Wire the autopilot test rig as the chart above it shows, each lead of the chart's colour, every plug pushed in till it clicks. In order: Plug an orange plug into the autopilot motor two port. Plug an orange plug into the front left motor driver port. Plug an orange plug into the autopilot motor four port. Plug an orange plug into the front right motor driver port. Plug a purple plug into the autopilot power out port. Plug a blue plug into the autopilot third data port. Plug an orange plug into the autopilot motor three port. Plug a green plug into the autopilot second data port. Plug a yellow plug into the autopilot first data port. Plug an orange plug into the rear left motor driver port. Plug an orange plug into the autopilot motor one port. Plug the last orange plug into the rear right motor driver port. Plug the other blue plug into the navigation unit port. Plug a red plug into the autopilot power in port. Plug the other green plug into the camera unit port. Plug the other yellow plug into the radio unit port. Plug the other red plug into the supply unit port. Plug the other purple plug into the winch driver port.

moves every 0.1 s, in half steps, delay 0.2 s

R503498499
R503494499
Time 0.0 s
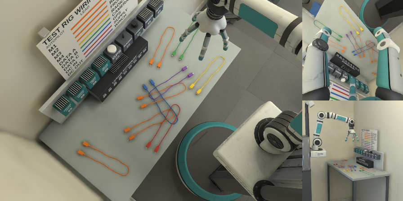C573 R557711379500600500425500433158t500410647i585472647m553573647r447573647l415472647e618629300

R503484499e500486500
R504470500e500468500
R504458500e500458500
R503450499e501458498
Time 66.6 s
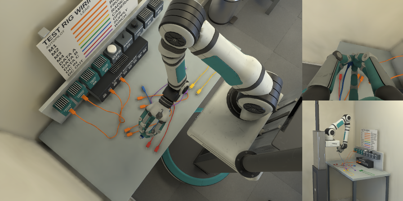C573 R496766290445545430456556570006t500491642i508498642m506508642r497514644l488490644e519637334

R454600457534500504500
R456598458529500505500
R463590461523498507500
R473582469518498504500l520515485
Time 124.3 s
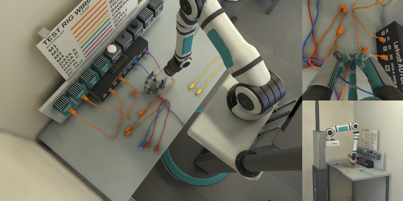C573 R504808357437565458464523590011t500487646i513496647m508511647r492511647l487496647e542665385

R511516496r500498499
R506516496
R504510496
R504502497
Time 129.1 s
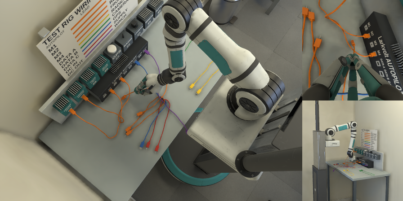C573 R489801355426566488505523597002t500492650i508498651m505507651r495509652l491496651e528658369

R483476498
R489466499
R497460501
R503458499499498502500
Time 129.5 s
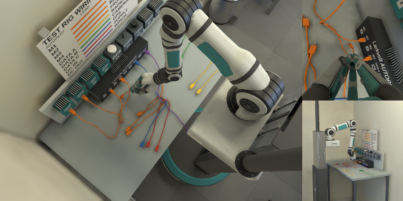C573 R484795355426566489506523597002t500492650i508498651m505507651r495509652l491496651e527652365

R505462498
R510476498500496500500
R516488495500494500500
R528494489500492500500
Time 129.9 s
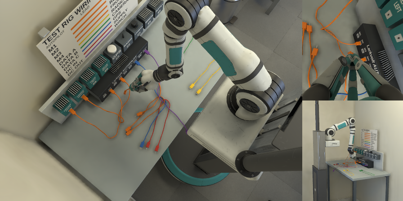C573 R485788355426566488505523597002t500491650i508497651m505507651r495509652l491496651e530645364

R541496485500488500500
R550498480499486502500
R554498478499486502500
R536498487
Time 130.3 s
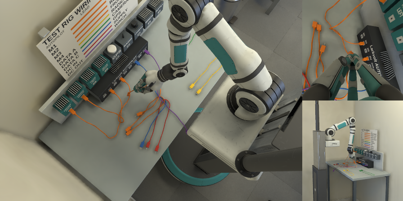C573 R493787351427566482497523597002t500491650i508497651m505507651r495509652l491496651e534645368

R513498496
hold
hold
hold
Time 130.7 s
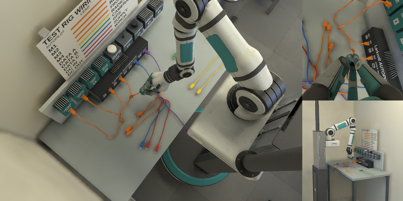C573 R497787349427565479493523597002t500491650i508498651m505507651r495509652l491496651e535645370

R502498496504486500500
R502500492508474502500
R502500492507472504500
R504500491509472504500
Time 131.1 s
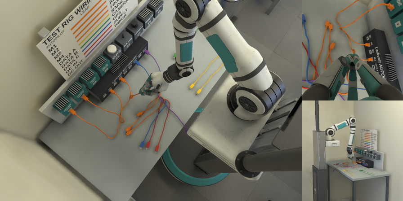C573 R497788348429566474484520597002t500491650i508498651m505507651r495509652l491496651e536645370

R503500495511472505500
R502502496511472505500
R503504499511472505500
R502508501512472508500
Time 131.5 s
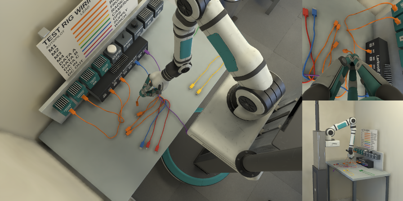C573 R497788347434566464463512592002t500492650i508498651m505507651r494509652l491496651e537645372

R502516501512472508500
R504522502513472509500
R504524502512478508500
R505524503510486507500
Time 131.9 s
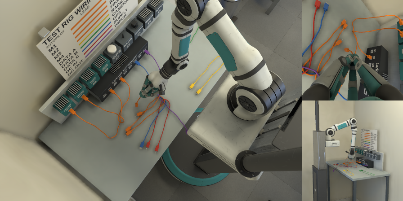C573 R497792347438566457443501582002t500491650i508498651m505507651r494509652l491496651e537649374

R512528508508490506500
R516530513506492505500
R518528513505494503500
R519526512504498502500
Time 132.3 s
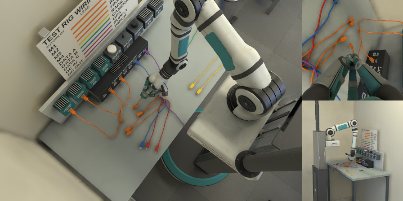C573 R499798348439565455436493576002t500491650i508498651m505507651r494508652l491496651e537656378

R518524513504500502500
R516522513
R515520514500502500500
R516518513
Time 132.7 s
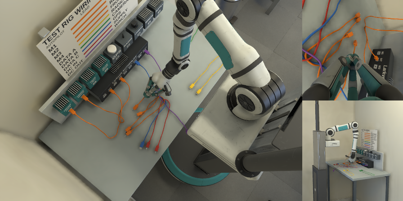C573 R503804351439566456435490575002t500491650i508498651m505507651r494509652l491496651e539661382

R516516513500504500500
R516514513500506500500
R510508507
hold
